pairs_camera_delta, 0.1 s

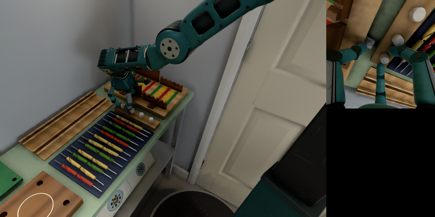R -160 -22 916, -9 73 67, -51 54 -67, 46, tips 0 -39 153, 23 13 152, -24 14 153. Base. Camera 653, 10 -73 -67

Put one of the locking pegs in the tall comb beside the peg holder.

position x=+0 y=-1 z=+0 rotation rx=+0.5 ry=-0.6 rz=+0.0 grip=-1 thumb thumb_x=+0 thumb_y=+0 thumb_z=+0 index index_x=+0 index_y=+0 index_z=+0 middle middle_x=+0 middle_y=+0 middle_z=+0 | base forward=+0 left=+0 turn_left=+0.0
